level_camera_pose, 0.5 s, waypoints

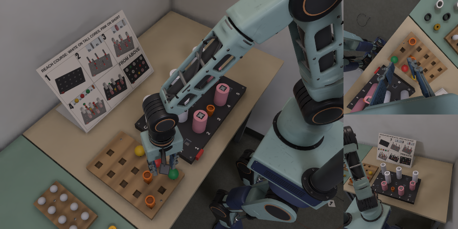R -23 761 334, 0 100 0, -93 0 -36, 45. Camera 929, 0 82 57, 100 0 0
R494690333500600500407500464045

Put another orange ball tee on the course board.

R483703316499600500409499459045
